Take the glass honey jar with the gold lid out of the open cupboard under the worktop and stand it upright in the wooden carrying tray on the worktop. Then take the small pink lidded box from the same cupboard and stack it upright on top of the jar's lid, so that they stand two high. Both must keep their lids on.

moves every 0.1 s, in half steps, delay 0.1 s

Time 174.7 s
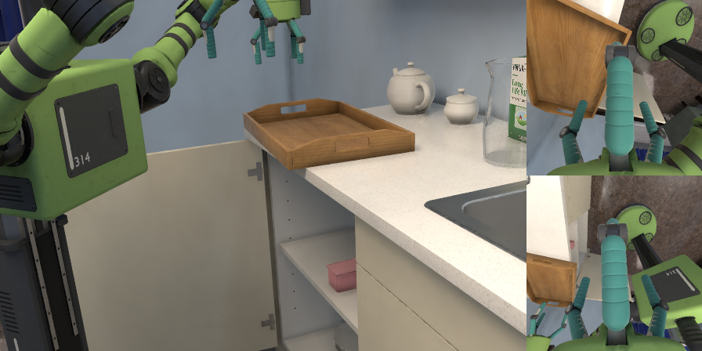C519 R494525472500600500457500410102e447501432 L509541567500600500457500410102e459514606

hold
L501506490499502499500e497498500
L502516474493508496500e499502501
L503530449487514494500
L504546425480522492500
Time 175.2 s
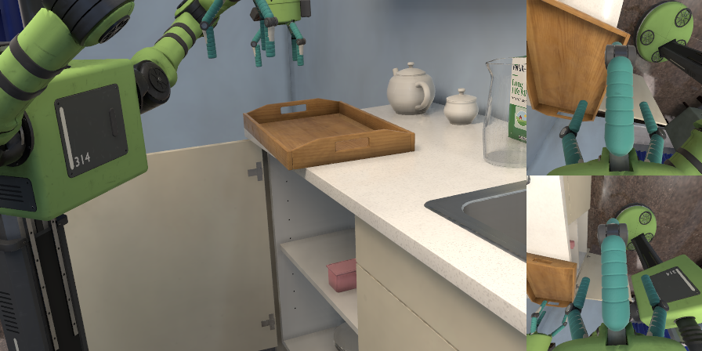C519 R494525472500600500457500410102e447501432 L509542565501600498454499411102e459513606

L503558405474526490500
L498568393468528490500
L492572387464528495500
L486576387462526498500
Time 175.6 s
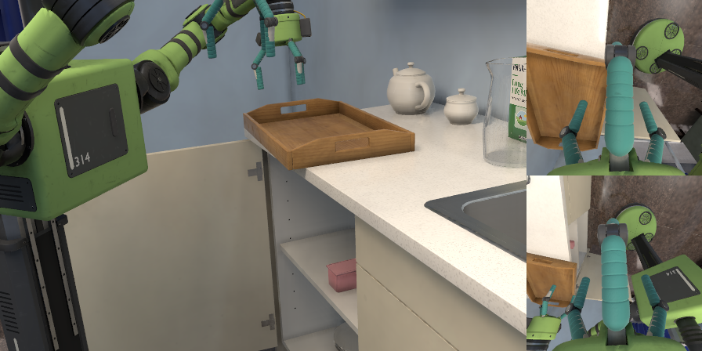C519 R494525472500600500457500410102e447501432 L509553548506598482441488420102e463521607

L479576389460524502500
L472578391459522506500
L463580396461518510500e539626487
L454584402461514513500e533656484
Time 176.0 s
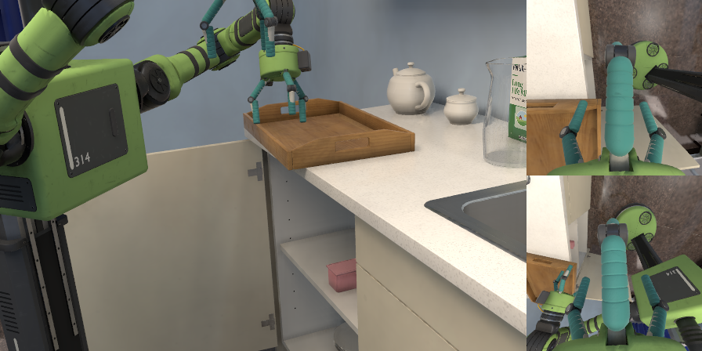C519 R494525472500600500457500410102e447501432 L505567528499591459430470435102e469535608

L454592414461508513500e512678475
L459602433462500512500
L470614453465492503500
L482622475470486494500
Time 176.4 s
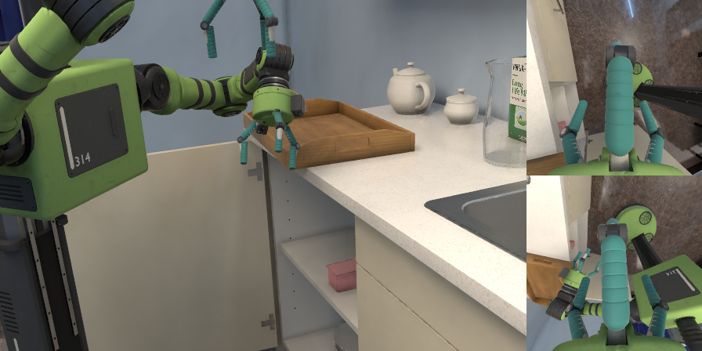C519 R494525472500600500457500410102e447501432 L498585513491578439431451447102e472564604

L497626494477478484500e365624491
L508626512482472478500e348592491
L517622526489468471500
L523614537496466469500
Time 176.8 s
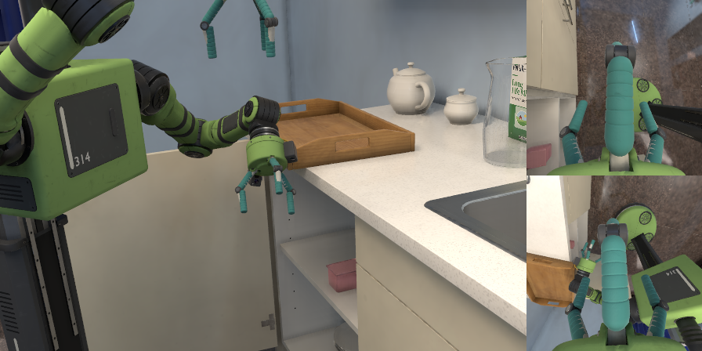C519 R494525472500600500457500410102e447501432 L497607512507568427433449446102e450589602

L529604548502464472500
L535596556505462477500
L543588563506458481500
L547580570508456485500
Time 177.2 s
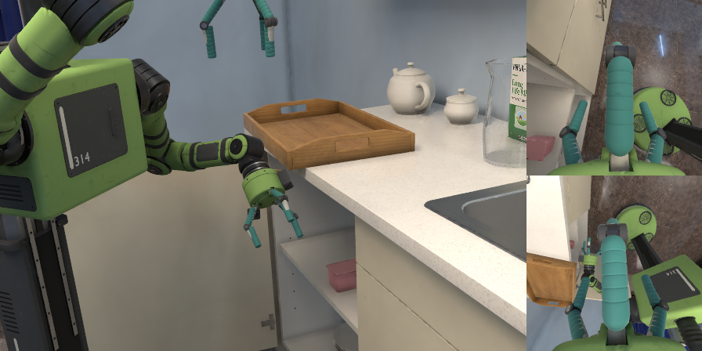C519 R494525472500600500457500410102e447501432 L503626521534564432439460431102e426597597

L549570574508454491500
L552564577508454494500
L555560580506454497500
L558556582506454500500
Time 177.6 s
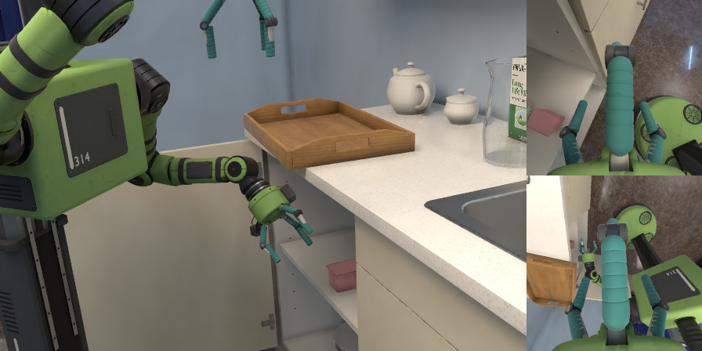C519 R494525472500600500457500410102e447501432 L512639535555565448459467415102e415601590

L558550585504454501500e499538448
L558546585504454501500
L558544585503454503500
L558542585502452504500
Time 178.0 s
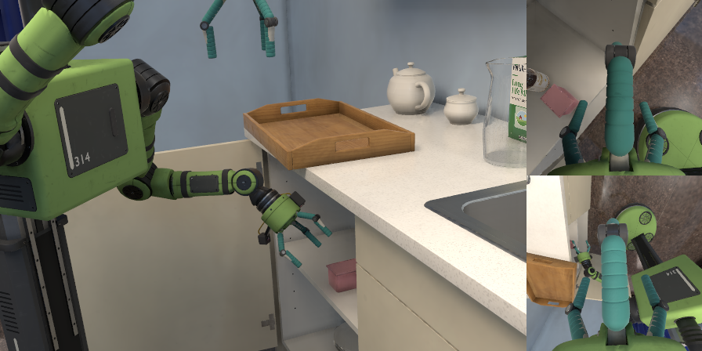C519 R494525472500600500457500410102e447501432 L522648550567566467484469406102e414607582

L559538586500452506500
L559536586499454507500
L561534588499454507500
L559532586497454506500
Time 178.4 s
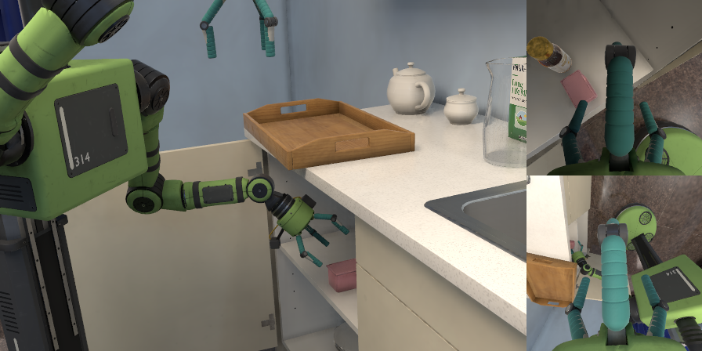C519 R494525472500600500457500410102e447501432 L532655566572569487513469406102e420613573

L558530588495452506500
L558528588495454506500
L558526585495456506500
L555524580496458504500
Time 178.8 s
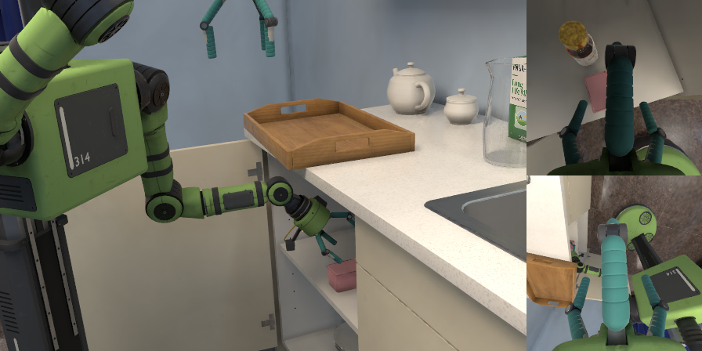C519 R494525472500600500457500410102e447501432 L542661582570571505540467414102e432617567

L548518569496462504500
L539514555496470504500
L529508540497478503500
L518504527499486501500
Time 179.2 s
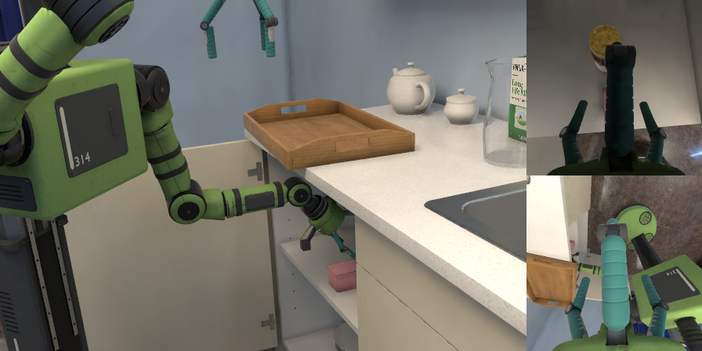C519 R494525472500600500457500410102e447501432 L550665594565574518558467426102e445617563

L511500515500492500500
hold
hold
hold
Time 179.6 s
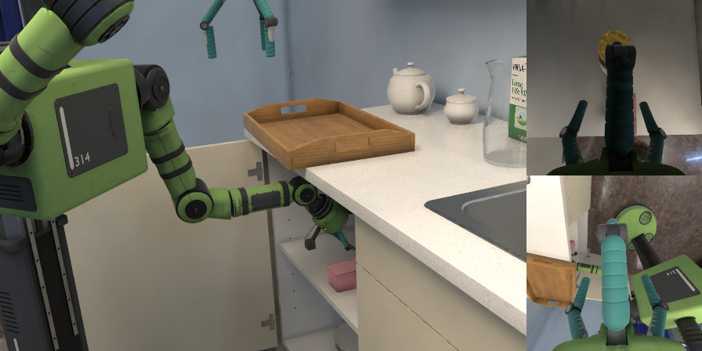C519 R494525472500600500457500410102e447501432 L552666597564574521562467429102e449616563

L503502500
L517508505500496500500
L536516511499492501500
L560526517499488501500
L572536522499488501500
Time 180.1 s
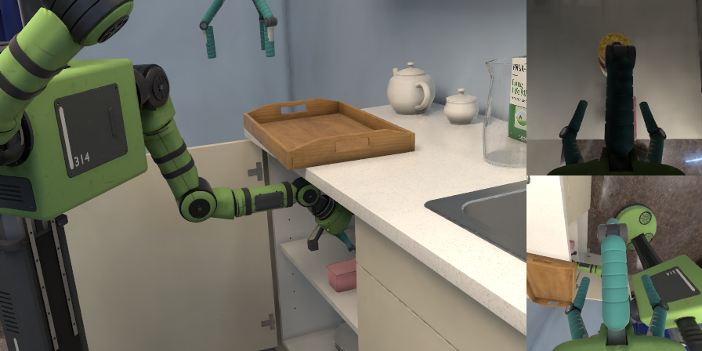C519 R493525472500600500457500410102e447501432 L555667598564574522563466430102e453616562

L573538524500490500500
L563536523500492500500
L549528518
L533520514
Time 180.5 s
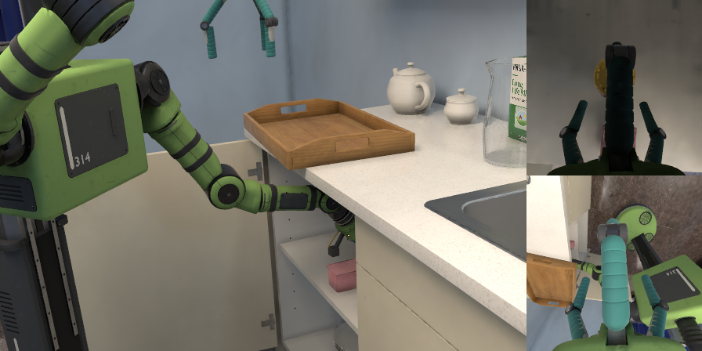C519 R494525472500600500457500410102e447501432 L567674602562574526568466435102e471608562

L519512509
L509506505
hold
hold
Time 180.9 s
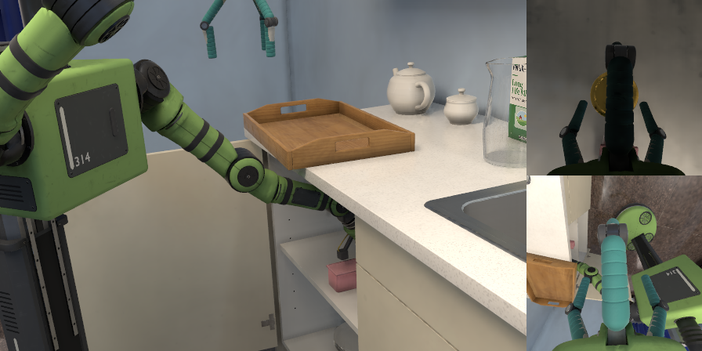C519 R494525472500600500457500410102e447501432 L572677604562574526568466435102e480600564

hold
L500500500501498501460
L500500500500498500460
L500500500500500500460
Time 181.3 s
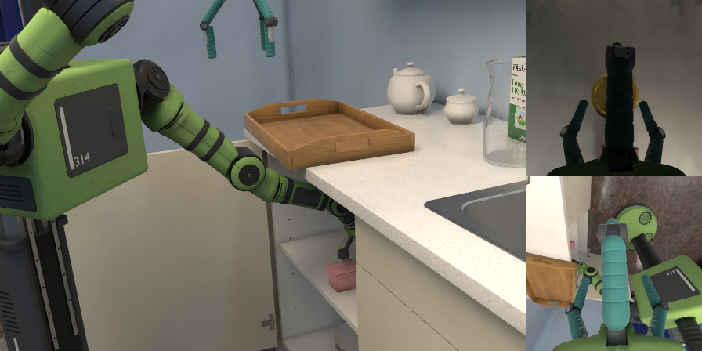C519 R494525472500600500457500410102e447501432 L572677604561574527569467436094e481600564

L500500500500500500473
hold
L499490499
L494480497
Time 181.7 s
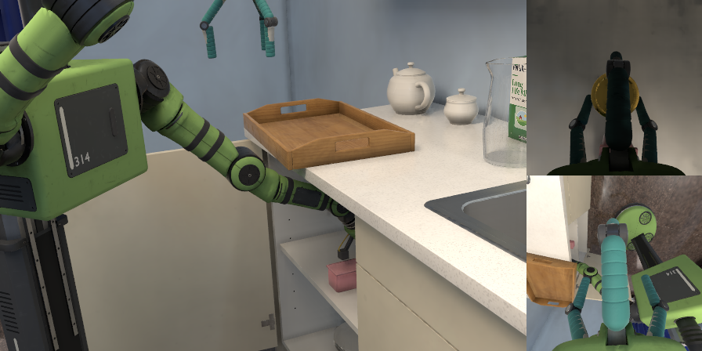C519 R494525472500600500457500410102e447501432 L572676604561574527569466436079e481600564

L493470496
L496466499
L494474497
hold
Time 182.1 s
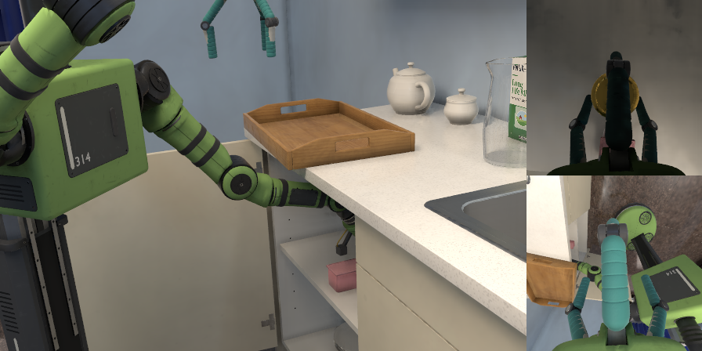C519 R494525472500600500457500410102e447501432 L571673603561575527569467436079e476604563

hold
hold
hold
L486496509
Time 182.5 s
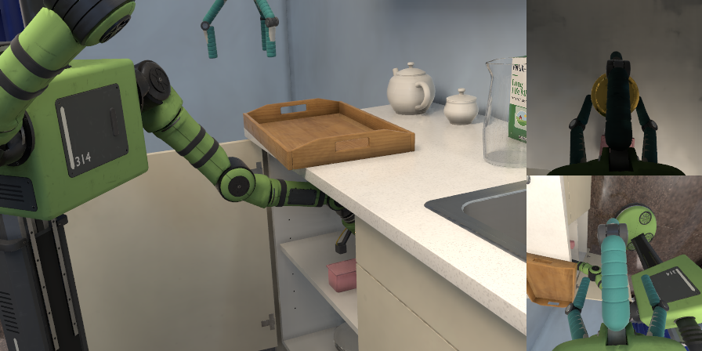C519 R494525473500600500457500410102e447501432 L571672603561574527569467436079e474605563

L470494521
L444494538500498500500
L424490550500494500500
L405486560500492500500
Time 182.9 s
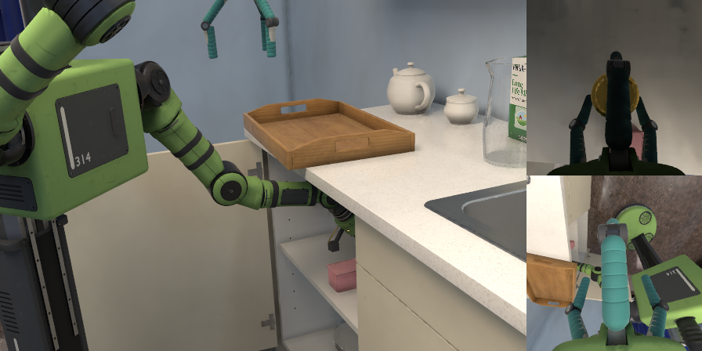C519 R494525472500600500457500410102e447501432 L564671607561575527570467436079e469608565

L394480563500492500500
L387478565500490500500
L385474563501490499500
L384470556501488499500
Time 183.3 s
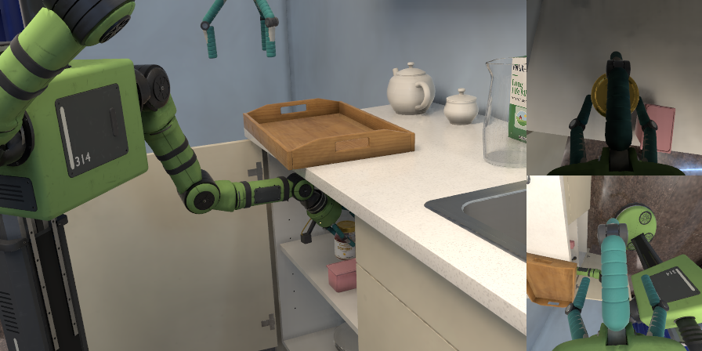C519 R494525472500600500457500410102e447501432 L545668619559575530573467440079e452613569

L382466552501486499500
L382460546500484500500
L380456542500482500500
L381448535500480500500
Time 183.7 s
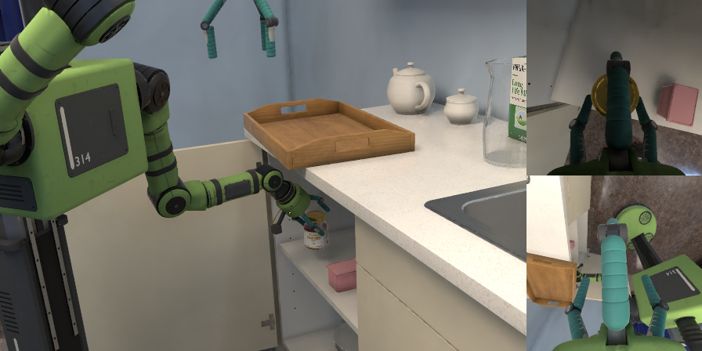C519 R494525473500600500457500410102e447501432 L524662628556575535578466447079e434615571

L381444527500480500500
L385436517501478499500
L386432509500478500500
L391424506500478500500
